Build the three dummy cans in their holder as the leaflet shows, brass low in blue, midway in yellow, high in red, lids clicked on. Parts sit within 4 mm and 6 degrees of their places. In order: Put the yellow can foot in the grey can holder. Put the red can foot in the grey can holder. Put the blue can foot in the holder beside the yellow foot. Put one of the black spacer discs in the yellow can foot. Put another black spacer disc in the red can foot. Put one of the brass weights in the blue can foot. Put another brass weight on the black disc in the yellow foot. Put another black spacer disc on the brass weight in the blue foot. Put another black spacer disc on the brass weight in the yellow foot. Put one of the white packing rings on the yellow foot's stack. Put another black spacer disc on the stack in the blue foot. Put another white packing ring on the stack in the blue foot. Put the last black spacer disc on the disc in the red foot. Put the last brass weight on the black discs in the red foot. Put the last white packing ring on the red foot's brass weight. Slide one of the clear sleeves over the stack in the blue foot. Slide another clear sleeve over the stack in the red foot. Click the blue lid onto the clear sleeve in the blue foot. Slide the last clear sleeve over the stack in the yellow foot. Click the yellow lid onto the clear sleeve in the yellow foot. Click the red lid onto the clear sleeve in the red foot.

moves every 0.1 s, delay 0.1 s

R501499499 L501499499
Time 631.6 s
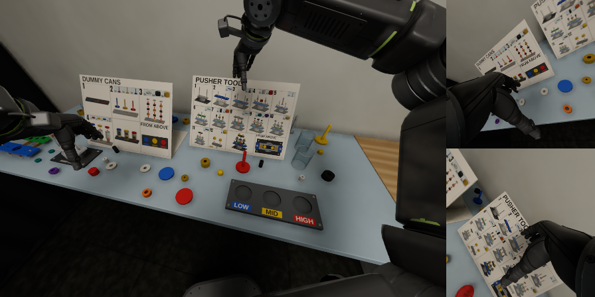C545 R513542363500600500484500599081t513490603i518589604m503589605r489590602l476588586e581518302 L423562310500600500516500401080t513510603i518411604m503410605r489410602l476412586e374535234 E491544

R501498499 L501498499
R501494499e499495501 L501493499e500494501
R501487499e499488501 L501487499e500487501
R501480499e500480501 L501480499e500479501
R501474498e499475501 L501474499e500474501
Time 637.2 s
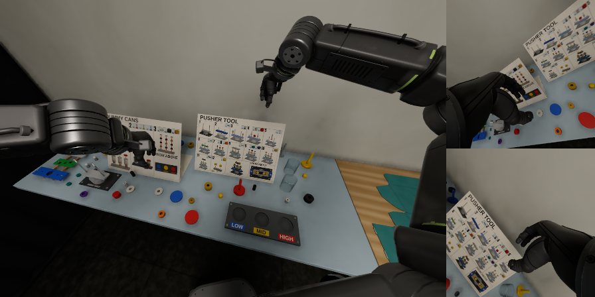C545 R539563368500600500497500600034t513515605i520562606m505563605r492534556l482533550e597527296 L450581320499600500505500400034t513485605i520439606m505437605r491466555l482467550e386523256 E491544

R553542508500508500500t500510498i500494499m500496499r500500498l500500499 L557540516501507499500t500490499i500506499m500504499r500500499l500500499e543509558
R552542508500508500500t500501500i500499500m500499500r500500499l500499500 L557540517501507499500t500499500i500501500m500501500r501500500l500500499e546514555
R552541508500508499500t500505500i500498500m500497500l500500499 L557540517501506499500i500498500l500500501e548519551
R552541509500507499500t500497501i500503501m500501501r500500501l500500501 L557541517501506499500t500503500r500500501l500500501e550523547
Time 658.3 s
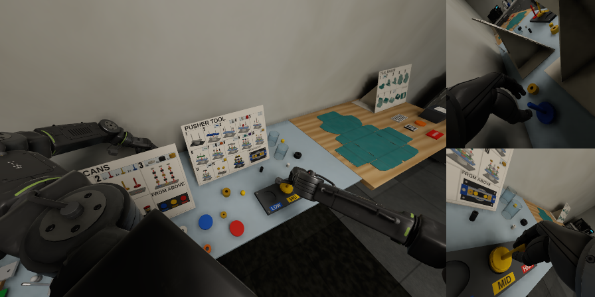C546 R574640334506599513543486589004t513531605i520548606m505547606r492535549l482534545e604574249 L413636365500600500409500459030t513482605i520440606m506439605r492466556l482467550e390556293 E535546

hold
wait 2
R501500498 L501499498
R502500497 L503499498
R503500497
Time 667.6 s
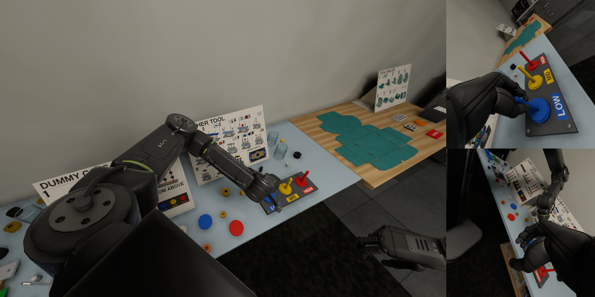C546 R588607263500600500413500550030t513518604i520561605m505561605r492534556l482533550e620551181 L550643324510599509429514431004t513470605i520455605m505452605r492465548l482465544e465576336 E535546

L505503506493500508500
L505503505493500508500e513490501
L503501503
L501500501497500502500
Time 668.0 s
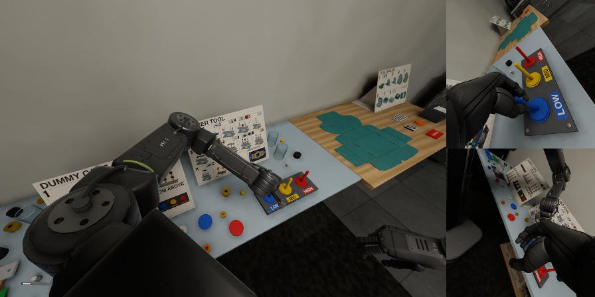C546 R588607263500600500413500550030t513518604i520561605m505561605r492534556l482533550e620551182 L552645326502600503429503430004t513470605i520455605m505452605r492465548l482465544e468574336 E535546

hold
hold
hold
L499500500
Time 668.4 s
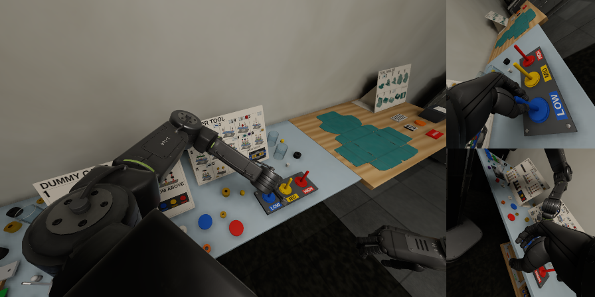C546 R588607263500600500413500550030t513518604i520561605m505561605r492534556l482533550e620551182 L552645326500600500429500430004t513470605i520455605m505452605r492465548l482465544e470573336 E535546

Rt500494500i499506500m500506500 Lt500497499i499502500m500501500
Rt500489500i499511500m500511500 L498499500t500499500i500499500m500501500
Lt500501500m500499500
Ri500505500 L499498500t500502500i500498500m500498500
R495499501 L499495500t500502500i500498500m500497500
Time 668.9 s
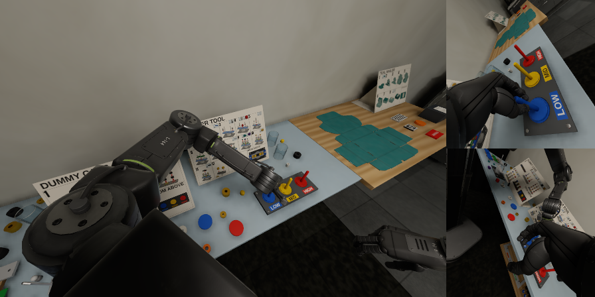C546 R588607263500600500413500550048t512509604i520570605m505570605r492534556l482533550e620551182 L552645326500600500429500430006t513471605i521453605m505452605r492465548l482465544e469573337 E535546

R490499504 L499490499t500503500i500497500m500497500
R479499511 L499481499t500507500i500490500m500492500r500500502l500501502
R466501519 L499469500500501500500t500512500i500485500m500487500l500501503
R454503526 L498456503500503500500t500516500i500483500m500484500r500501505l500500503e492472506
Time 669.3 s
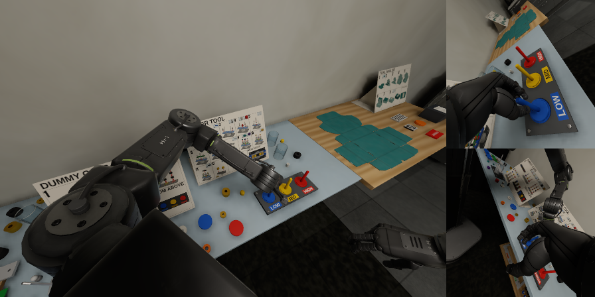C546 R586607265500600500413500550052t512507604i520571605m505571605r492534556l482533550e620551184 L552642326500600500429500430015t512475605i521449606m505447605r492465549l482466544e469571337 E535546

R446505530 L498447509500507500500t500514500i499485500m500486500l500500502e489464506
R441506532 L497442514500510500500r500501504
R439507533 L497439518500512500500l501501503
R440509532e493494569 L496439522500512500500
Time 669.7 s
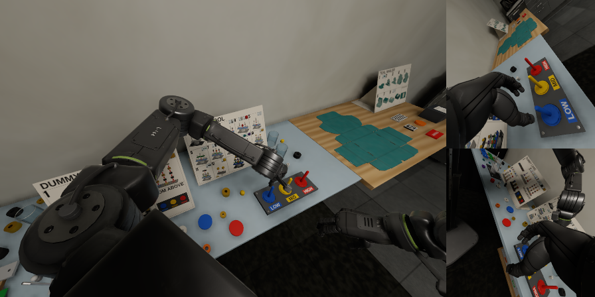C546 R569609274501600499413501550052t512507604i520572605m505571605r492534556l482533550e622549201 L552626328500600500424500435049t512491605i520430606m505429605r492466554l482466548e465561339 E535546

R444511531e489495566 L496440524500512500500
R454513525e486498557 L496441525500512500500
R468513517 L497441526500512500500
R482511508 L497445525500511500500
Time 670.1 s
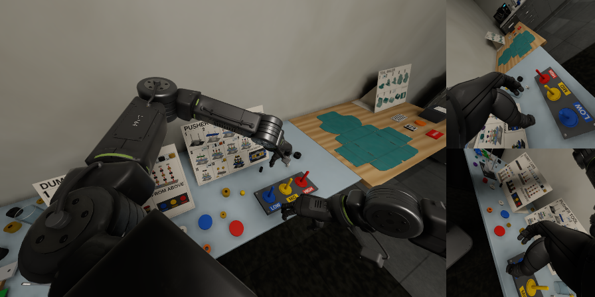C546 R551613285501600499413501549052t512507604i520572605m505571605r492534556l482533550e620547223 L551605336500600500416500446052t512493605i520428606m505428605r492466555l482467550e457549339 E535546

R492506502 L497453522500509500500
R497502500 L498465517500506500500
L499480512
L499491507
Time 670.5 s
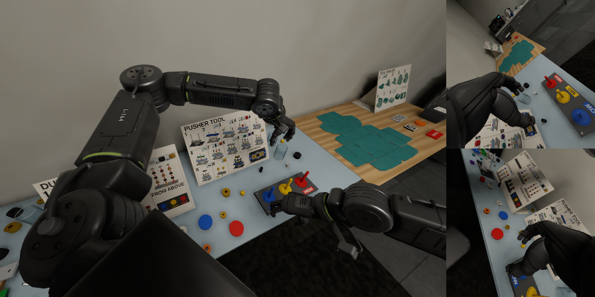C546 R546616287500600500413500550052t512507604i520572605m505571605r492534556l482533550e618548229 L550589345500600500410500456052t512493605i520428606m505428605r492466555l482467550e453542338 E535546

L499498503
hold
hold
hold
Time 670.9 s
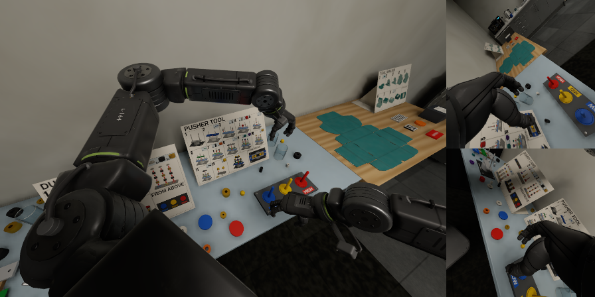C546 R546616288500600500413500550052t512507604i520572605m505571605r492534556l482533550e618548229 L550587347500600500410500457052t512493605i520428606m505428605r492466555l482467550e453542338 E535546

hold
hold
L500499498
R500500498
L500499498
hold
L500500498
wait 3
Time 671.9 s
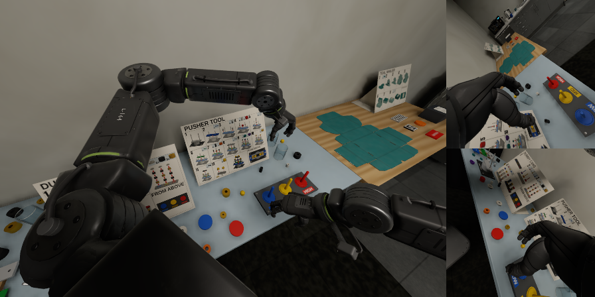C546 R546616287500600500413500550052t512507604i520572605m505571605r492534556l482533550e618548229 L550587346500600500410500457052t512493605i520428606m505428605r492466555l482467550e453542338 E535546

B498504504
B496511513
B493519523
B489526532
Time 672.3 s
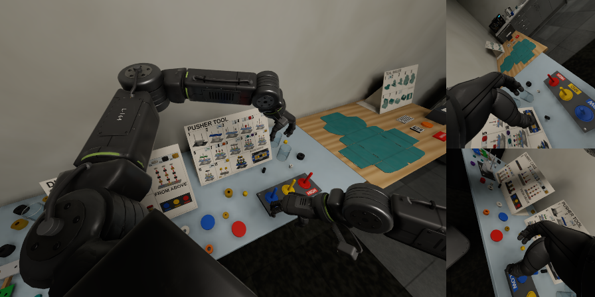C546 R546616287500600500413499550052t512507604i520572605m505571605r492534556l482533550e617548228 L550587346500600500410500457052t512493605i520428606m505428605r492466555l482467550e453542338 E535546

B485533541
B483540550
B480545557
B477550563
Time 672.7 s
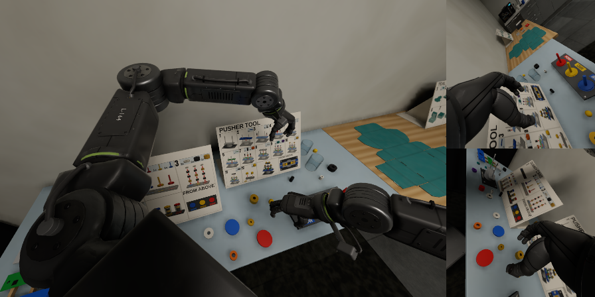C546 R546616287500600500413500550052t512507604i520572605m505571605r492534556l482533550e620548225 L550587346500600500410500457052t512493605i520428606m505428605r492466555l482467550e457542338 E535546

B475555569
B473558574
B471561577
B470563579
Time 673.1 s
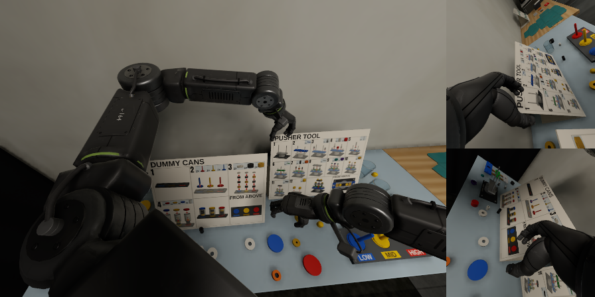C547 R546616287500600500413500550052t512507604i520572605m505571605r492534556l482533550e621548223 L550587346500600500410500457052t512493605i520428606m505428605r492466555l482467550e459542337 E535546

B470564581
B470563581
B470563580
B471561577
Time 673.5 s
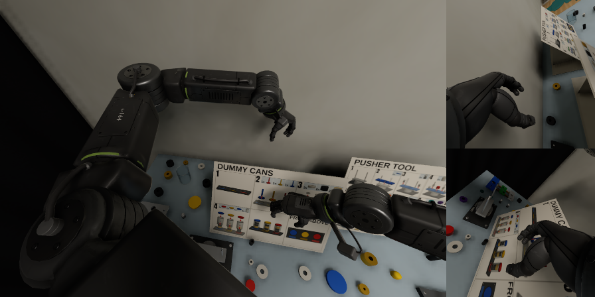C547 R546616287500600500413500550052t512507604i520572605m505571605r492534556l482533550e622548223 L550587346500600500410500457052t512493605i520428606m505428605r492466555l482467550e460542337 E535546

B473558574
B475555570
B477551564
B479546557
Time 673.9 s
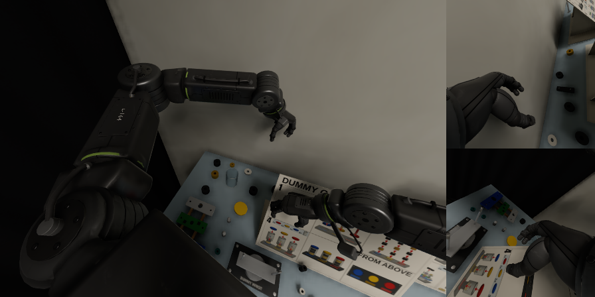C547 R547616287500600500413500550052t512507604i520572605m505571605r492534556l482533550e622548224 L550587346501600500410500457052t512493605i520428606m505428605r492466555l482467550e460542337 E535546

B482540550
B485533542
B489526533
B492520524
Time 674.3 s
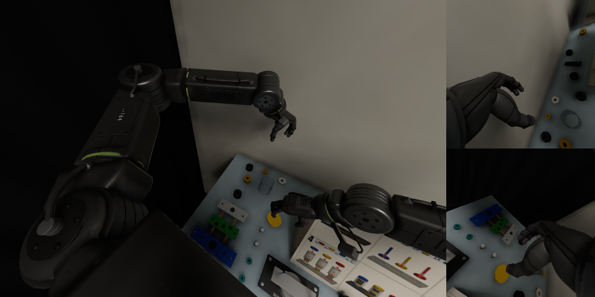C547 R547616287501600500413501550052t512507604i520572605m505571605r492534556l482533550e621548226 L551587346501600500410500457052t512493605i520428606m505428605r492466555l482467550e458542337 E535546

B495512515
hold
hold
hold
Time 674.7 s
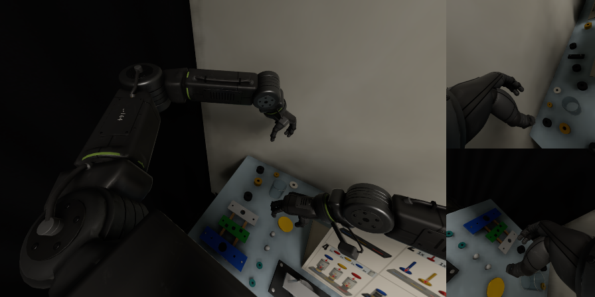C547 R547616287501600500413500550052t512507604i520572605m505571605r492534556l482533550e619549228 L551587346501600500410500457052t512493605i520428606m505428605r492466555l482467550e455542337 E535546

hold
hold
L497500500
L498504501
